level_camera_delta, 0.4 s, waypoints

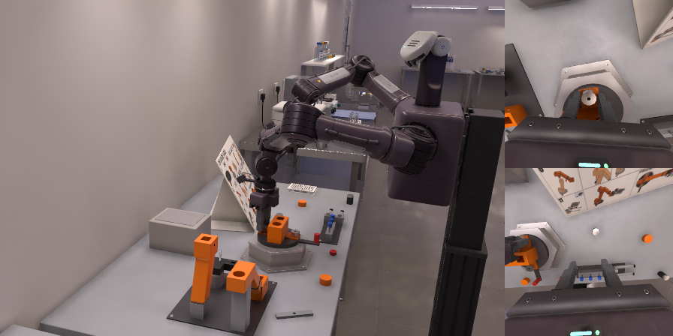R 159 483 1624, 0 100 0, 27 0 96, 46. L 58 623 1414, -1 100 0, 52 0 85, 32. Base. Camera 1525, 1 29 96, 100 -4 0

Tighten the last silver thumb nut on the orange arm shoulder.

R499500499500500500501 L500500500500400500500 B500500500
